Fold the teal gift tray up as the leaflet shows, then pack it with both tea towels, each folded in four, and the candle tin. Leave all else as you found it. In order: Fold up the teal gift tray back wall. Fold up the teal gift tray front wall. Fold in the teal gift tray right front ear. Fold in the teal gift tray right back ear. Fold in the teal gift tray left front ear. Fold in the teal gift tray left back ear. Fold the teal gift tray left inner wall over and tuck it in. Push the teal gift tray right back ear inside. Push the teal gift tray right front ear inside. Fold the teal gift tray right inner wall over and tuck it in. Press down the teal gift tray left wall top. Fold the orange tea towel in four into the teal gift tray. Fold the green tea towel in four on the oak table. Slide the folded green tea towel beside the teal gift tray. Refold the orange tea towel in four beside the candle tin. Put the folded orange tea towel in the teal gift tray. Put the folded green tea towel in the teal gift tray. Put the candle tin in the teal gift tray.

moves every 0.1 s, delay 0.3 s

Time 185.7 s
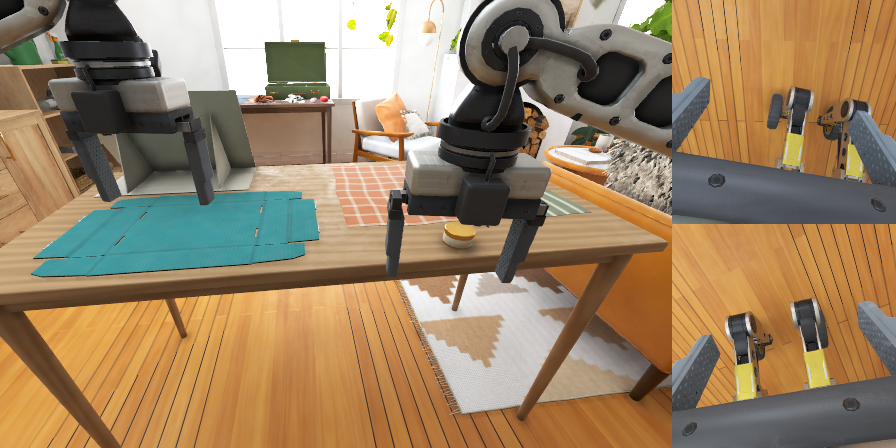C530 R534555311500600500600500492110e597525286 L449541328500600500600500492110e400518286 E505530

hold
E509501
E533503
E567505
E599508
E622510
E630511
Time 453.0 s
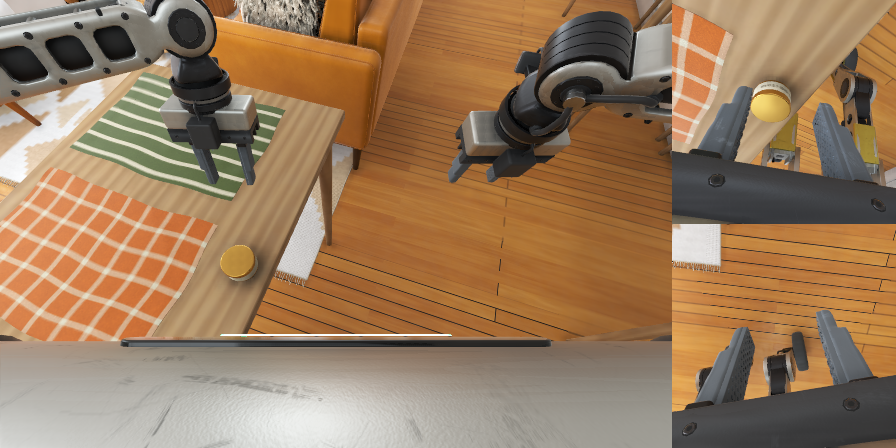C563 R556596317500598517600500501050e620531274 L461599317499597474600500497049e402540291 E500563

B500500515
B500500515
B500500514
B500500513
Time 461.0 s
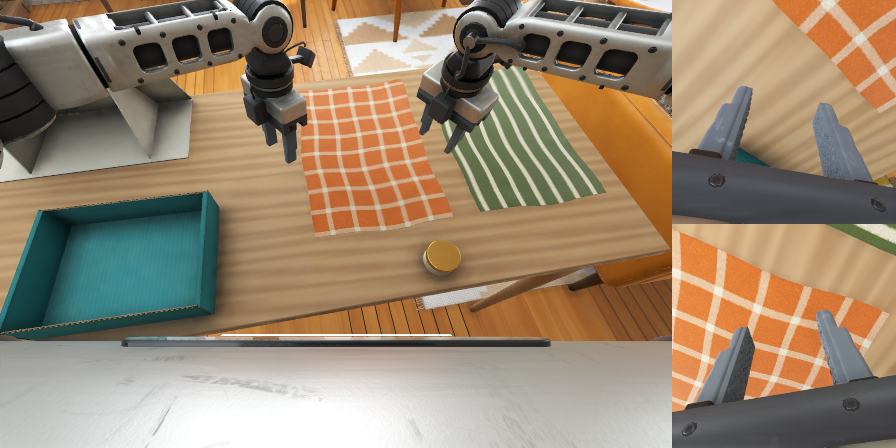C563 R551609348503600506566503425050e600540294 L477610342495599490565495424049e424544302 E500563

R496508522499517501500 L512508517503516498500
R496508522499517502500 L513507518503516497500
R495508522499517502500 L512508517503516497500
R496511521499516501500 L511510516503516498500
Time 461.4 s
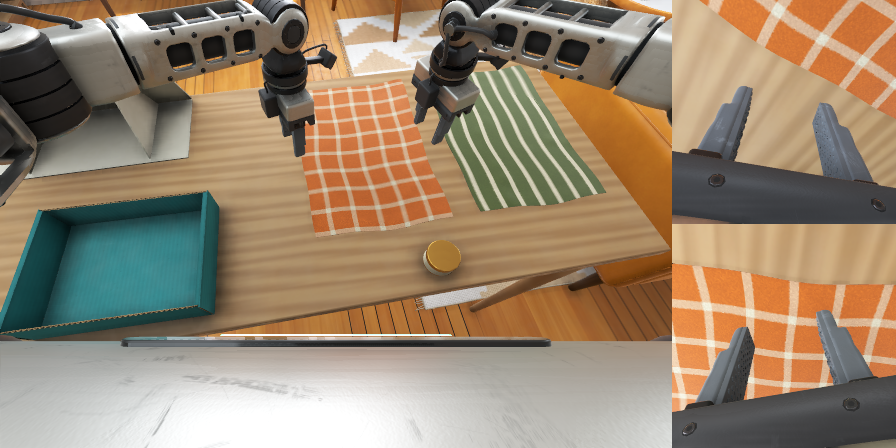C563 R549612358503600503544501410050e591542299 L482613350496600495543497410049e431545304 E500563

R497521515499511501500 L508520512502512499500
R499531508499507501500 L505530507502506499500
R500532503500503500500 L502531503501503499500
R500525501 L501525500
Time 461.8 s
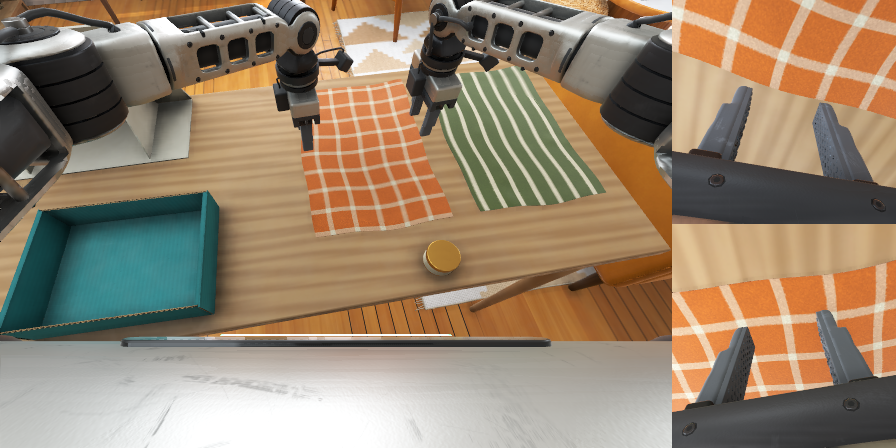C563 R547617367501600500521500402050e579545303 L487617357499600499521499402049e439546305 E500563

R500513501 L501514499
L500504500
R500500500
R500500500
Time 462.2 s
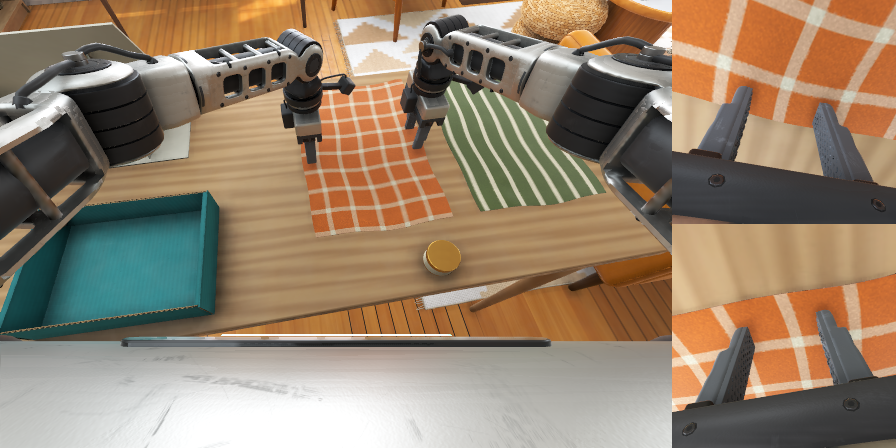C563 R547629368500600499517499401050e569551303 L488629358500600500516500401049e446552303 E500563

hold
L500500500
hold
L501499499
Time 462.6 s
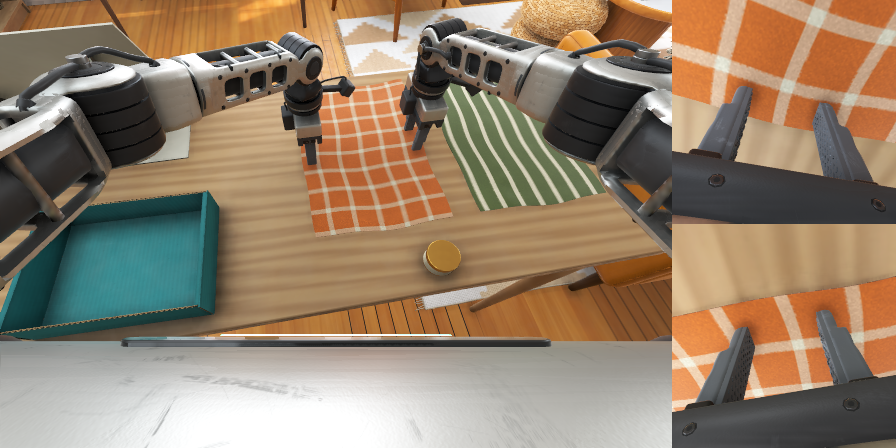C563 R547629368500600500517500401050e568551303 L488630358500600500517500401049e446553303 E500563

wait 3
R500501500 L500501500
R500502500 L500502500
R500503500 L500503500
R500504500 L500504500
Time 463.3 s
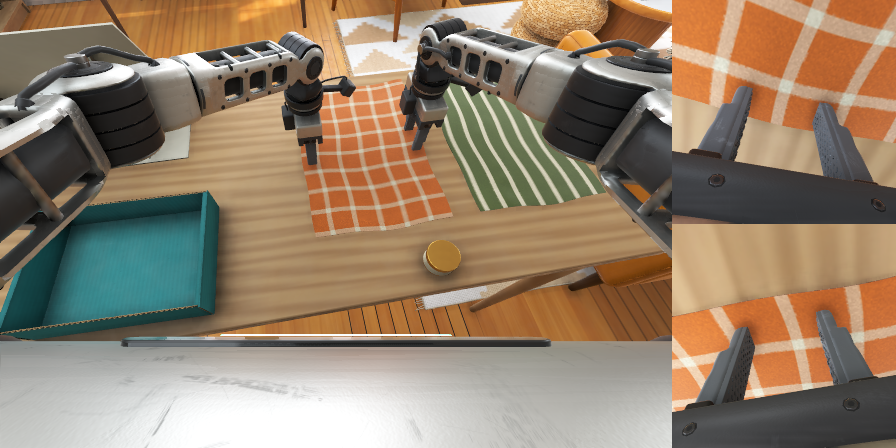C563 R547629368500600500517500401050e568551303 L488629358500600500517500401049e446553303 E500563

R500504500 L500504500
R500503500 L500503500
R500503500 L500503500
R500504500 L500504500
